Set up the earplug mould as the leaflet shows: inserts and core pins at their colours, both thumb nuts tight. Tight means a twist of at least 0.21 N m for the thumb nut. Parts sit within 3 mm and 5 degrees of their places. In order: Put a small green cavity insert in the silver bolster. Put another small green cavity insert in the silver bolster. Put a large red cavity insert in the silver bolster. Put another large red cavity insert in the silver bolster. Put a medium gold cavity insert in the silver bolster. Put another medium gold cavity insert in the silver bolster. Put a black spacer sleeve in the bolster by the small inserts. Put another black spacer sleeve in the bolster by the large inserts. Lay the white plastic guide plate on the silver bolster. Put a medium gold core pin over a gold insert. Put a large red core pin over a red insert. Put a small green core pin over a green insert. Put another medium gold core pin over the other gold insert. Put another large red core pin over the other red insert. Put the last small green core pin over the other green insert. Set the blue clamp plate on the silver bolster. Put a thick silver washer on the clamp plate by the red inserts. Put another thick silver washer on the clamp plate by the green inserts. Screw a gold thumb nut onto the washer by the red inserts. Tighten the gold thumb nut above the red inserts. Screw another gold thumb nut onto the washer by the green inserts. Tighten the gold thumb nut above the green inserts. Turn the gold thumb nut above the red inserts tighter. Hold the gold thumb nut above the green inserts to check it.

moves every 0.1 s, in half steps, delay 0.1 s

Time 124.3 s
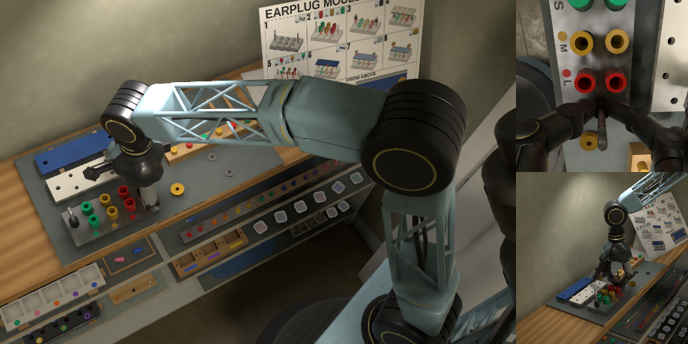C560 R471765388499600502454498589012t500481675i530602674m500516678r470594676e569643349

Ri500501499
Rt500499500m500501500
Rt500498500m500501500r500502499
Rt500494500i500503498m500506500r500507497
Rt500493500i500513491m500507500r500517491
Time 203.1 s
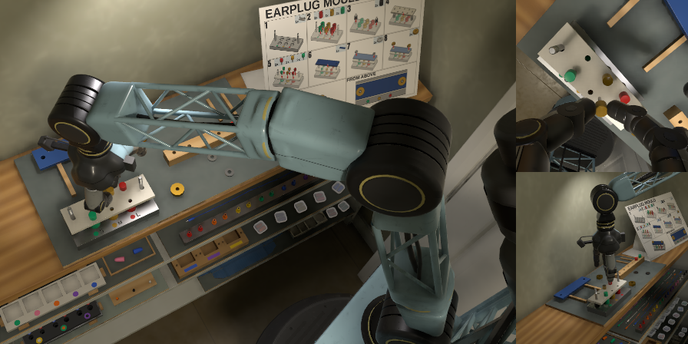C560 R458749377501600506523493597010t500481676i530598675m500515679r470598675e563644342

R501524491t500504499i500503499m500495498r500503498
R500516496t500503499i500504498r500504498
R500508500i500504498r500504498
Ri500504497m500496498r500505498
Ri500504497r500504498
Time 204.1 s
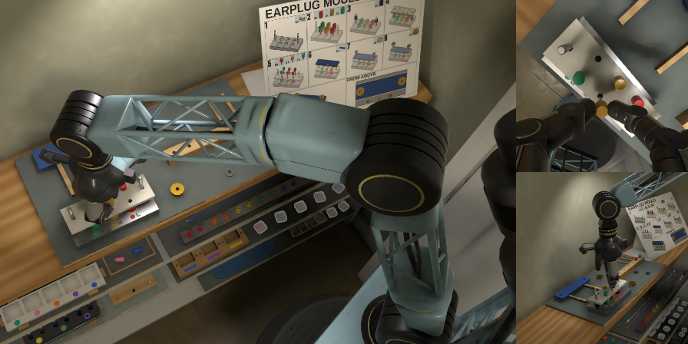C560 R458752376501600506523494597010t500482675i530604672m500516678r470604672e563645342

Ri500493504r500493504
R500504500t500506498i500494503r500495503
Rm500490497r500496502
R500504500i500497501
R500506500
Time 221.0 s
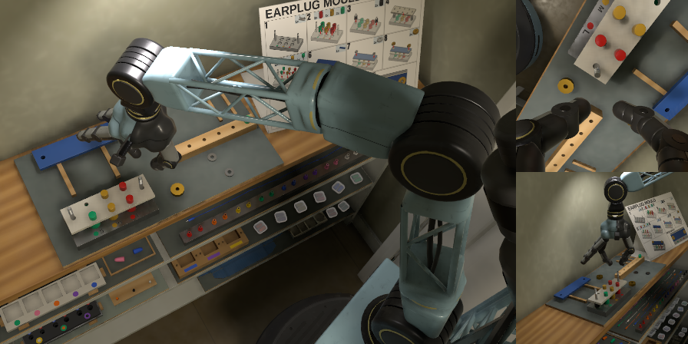C560 R476745400497600506412495547024t500475676i530624657m500522678r470619662e577640347

R558512550501510498500r500503497
R562512548503506499500r500506494
R562514548503506499500
R562512548501508498500
R560512548501508498500
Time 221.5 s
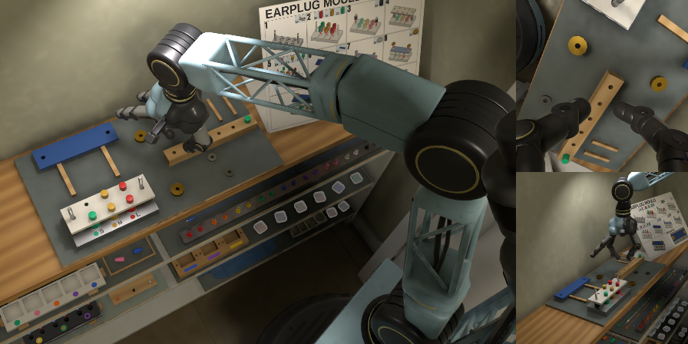C560 R493749413499600508416495554024t500475676i530624657m500522678r470618662e583639347

R560512548501506498500
R560512548503506499500
R561514549503508499500
R562512548501508498500
R560512548501508498500
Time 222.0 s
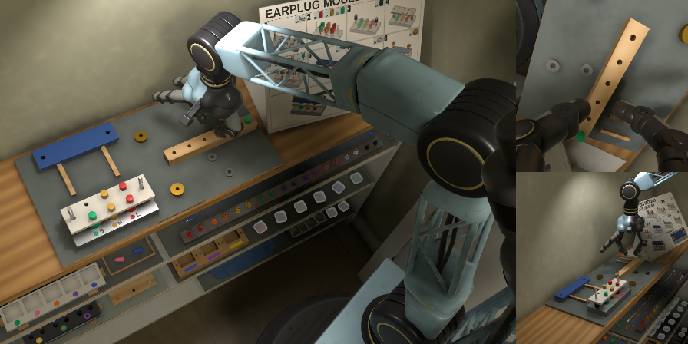C560 R509752426500600509420495560024t500475676i530624657m500522678r470619662e587638348

R560512548501508498500
R562512548501506498500
R555516543501506498500
R545520534
R531522522503502499500
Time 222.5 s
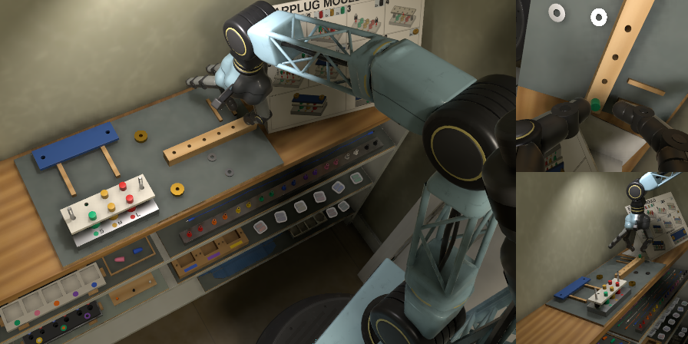C560 R524756438501600509423495564024t500475676i530624657m500522678r470619662e589638351

R520518513
R510510506
hold
R500500500
hold
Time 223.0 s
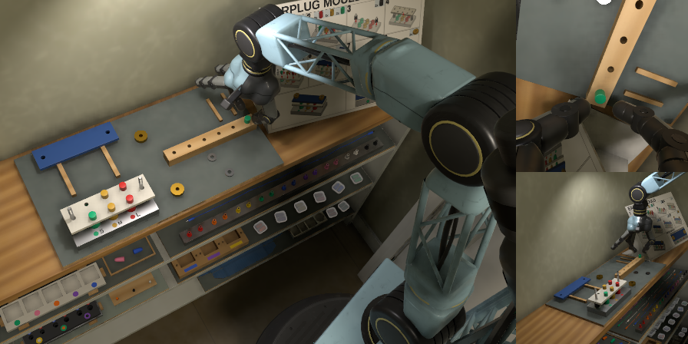C560 R527759440501599510423495564024t500475676i530624657m500522678r470619662e589638351

hold
hold
R500504500
R500510500
R500516500
R501518498
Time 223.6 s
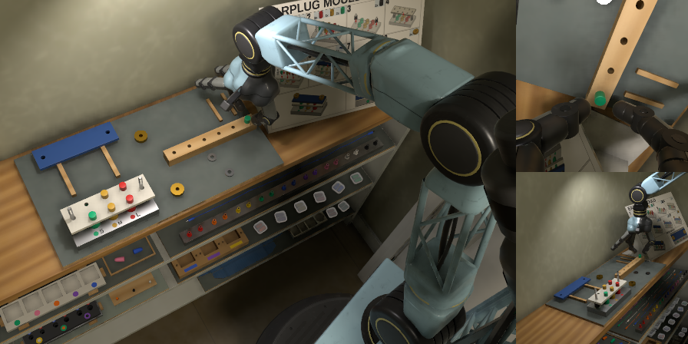C560 R527761440501599510423495564024t500475676i530624657m500522678r470619662e589639352

R501520498
R502520501
R501516503
R500510500
R500506500
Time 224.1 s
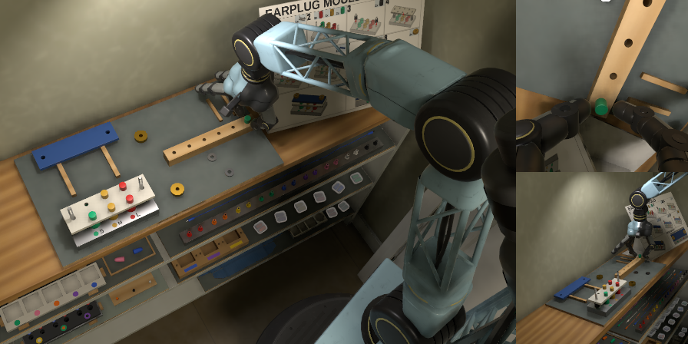C560 R527765440502599510423495564024t500475676i530624657m500522678r470619662e588639354

R500502500
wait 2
Rt500499500m500497500
Rm500496500
Rm500495500
Rm500495500
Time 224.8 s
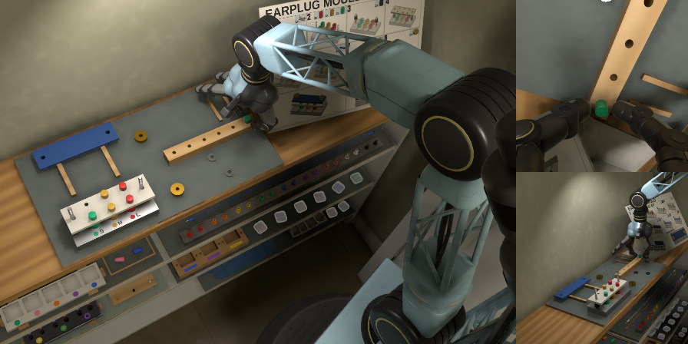C560 R527766440501599510423495564022t500475676i530624657m500520678r470619662e588639354

Rm500499500
Rt500508498i500497503m500488496r500504497
Rt500513496i500493506m500482492r500499501
Rt500510497i500493506m500485494r500495504
Rt500508497i500492506m500483492r500491507
Rt500509497i500492506m500480491r500491506
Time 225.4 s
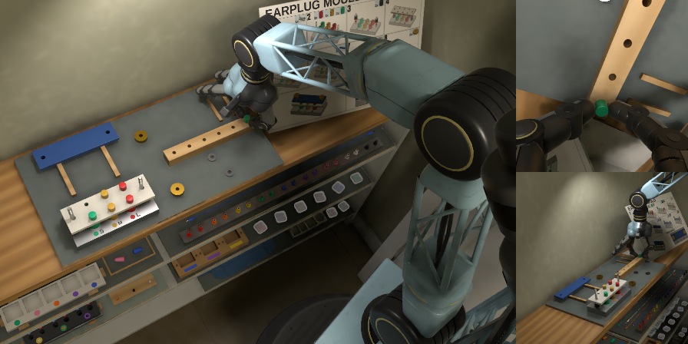C560 R527765440501599510424494564013t500481674i530618663m500517678r470617664e587639354

R501498498t500511496i500492506m500476489r500494504
R501492498t500513495i500492505m500473487r500494504
R501482498t500515494i500492505m500470485r500492505
R501472498t500516493i500494504m500469484r500493504
R501466498t500517493i500493504m500470484r500496502
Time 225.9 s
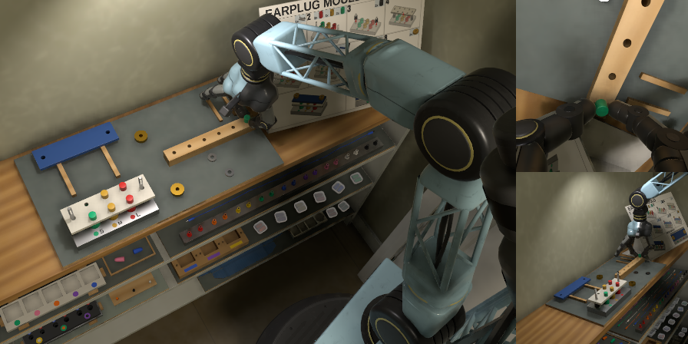C560 R527764440501599510424495564008t500482674i530606671m500514677r470605672e588639352

R500468500t500513495m500478490r500496502
R493468496t500507498m500487495r500495503
R482466487498496499500t500506499i500497502m500489496
R464472478498492499500t500506498i500497501r500497501
R447482468500490500500i500498501r500500499
